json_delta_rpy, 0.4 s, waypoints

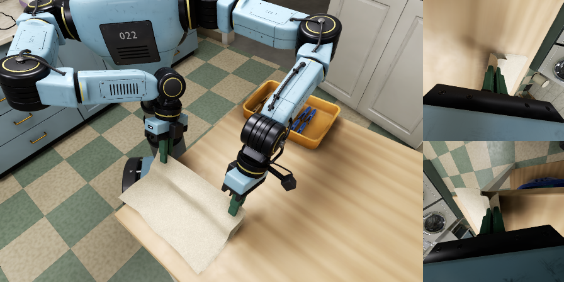R 367 72 917, 39 -19 -90, -65 64 -41, 3. L 538 244 916, 29 -30 -91, 64 -65 41, 3. Camera 831 200 1511, -65 0 -76, 7 100 -5

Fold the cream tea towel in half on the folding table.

{"right": {"position": {"x": -26.9, "y": 24.8, "z": -28.2}, "rotation": {"roll": -0.3, "pitch": 0.1, "yaw": 0.0}, "grip": 0.06}, "left": {"position": {"x": -25.0, "y": 27.3, "z": -27.6}, "rotation": {"roll": -0.7, "pitch": -0.9, "yaw": 0.0}, "grip": 0.05}}
